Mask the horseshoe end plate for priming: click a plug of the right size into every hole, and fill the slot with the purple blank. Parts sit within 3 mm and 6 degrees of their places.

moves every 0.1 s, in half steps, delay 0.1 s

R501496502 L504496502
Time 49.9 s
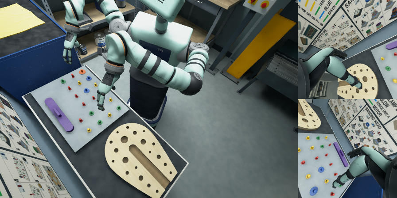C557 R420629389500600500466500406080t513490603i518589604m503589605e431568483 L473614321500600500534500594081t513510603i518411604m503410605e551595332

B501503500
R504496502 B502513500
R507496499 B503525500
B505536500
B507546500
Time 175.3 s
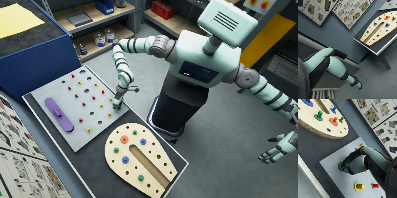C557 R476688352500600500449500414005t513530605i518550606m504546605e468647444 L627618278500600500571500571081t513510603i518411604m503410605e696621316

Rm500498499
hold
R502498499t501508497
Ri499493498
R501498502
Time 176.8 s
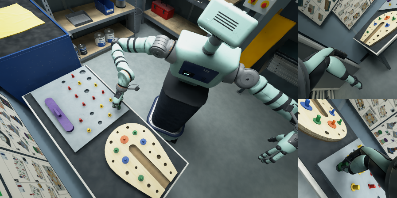C557 R476684351500600500449500414004t512531605i518549606m504546605e466644443 L627618278500600500571500571081t513510603i518411604m503410605e696621316

R511448489500498500500
R527452466500494500500
R542462447500490500500e467480416
R553476438500488500500e476504402
R561488432500486500500e490526393
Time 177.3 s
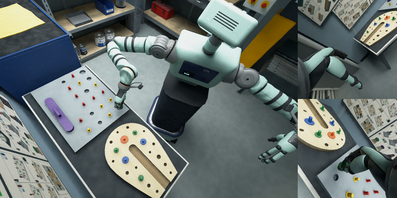C557 R482672344500600500452500412003t512531605i518549606m503546605e460636431 L627618279500600500571500571081t513510603i518411604m503410605e696621316

R565494431499486498500e503540391
R567494430499484498500e513544390
R568496428499484498500e520544390
R571496429499484498500e530540392
R572498430499484498500e538536399
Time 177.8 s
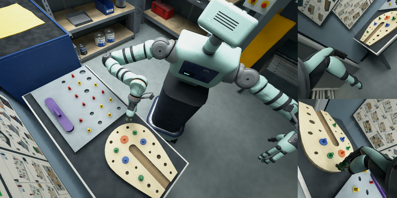C557 R499671324499600501464500407003t512531605i518549606m503546605e460645401 L627618278500600500571500571081t513510603i518411604m503410605e696620316

R572498430499486498500e544528407
R570496430499486498500e549522410
R568494428499484498500
R567496427497484500500
R567496427497486500500
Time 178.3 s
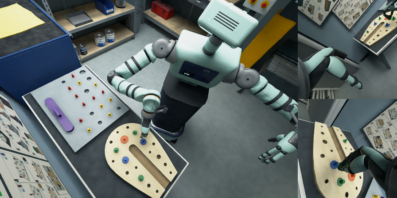C557 R518671304500600501477501403003t512531605i518549606m503546605e472651375 L627618278500600500571500571081t513510603i518411604m503410605e696620316

R564502432499486498500
R560508437499486498500
R552518446497488500500
R539528459497490500500
R524536476
